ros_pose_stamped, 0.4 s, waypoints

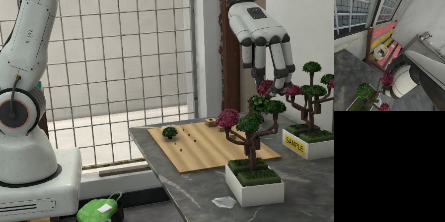R 651 -146 293, 4 1 -100, 22 -98 -1, 46, tips 21 30 177, 34 96 178, 9 97 178, -14 60 80, -31 59 72. Base. Camera 289 -1169 544, 11 96 -27, 99 -13 -6
pose: {position: {x: 0.6509, y: -0.1457, z: 0.2932}, orientation: {x: -0.994, y: -0.109, z: -0.019, w: 0.005}}
gripper: {position: 0.0457}
thumb: {thumb_x: 0.0212, thumb_y: 0.0295, thumb_z: 0.1766}
index: {index_x: 0.0338, index_y: 0.0960, index_z: 0.1777}
middle: {middle_x: 0.0091, middle_y: 0.0970, middle_z: 0.1779}
ring: {ring_x: -0.0145, ring_y: 0.0601, ring_z: 0.0800}
little: {little_x: -0.0310, little_y: 0.0594, little_z: 0.0723}
base: {forward: 0.0000, left: 0.0000, turn_left: 0.000}

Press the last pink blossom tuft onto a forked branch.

pose: {position: {x: 0.6592, y: -0.1692, z: 0.2549}, orientation: {x: -0.996, y: -0.091, z: -0.022, w: 0.002}}
gripper: {position: 0.0313}
thumb: {thumb_x: 0.0220, thumb_y: 0.0441, thumb_z: 0.1737}
index: {index_x: 0.0327, index_y: 0.0898, index_z: 0.1761}
middle: {middle_x: 0.0089, middle_y: 0.0902, middle_z: 0.1751}
ring: {ring_x: -0.0148, ring_y: 0.0605, ring_z: 0.0799}
little: {little_x: -0.0301, little_y: 0.0586, little_z: 0.0725}
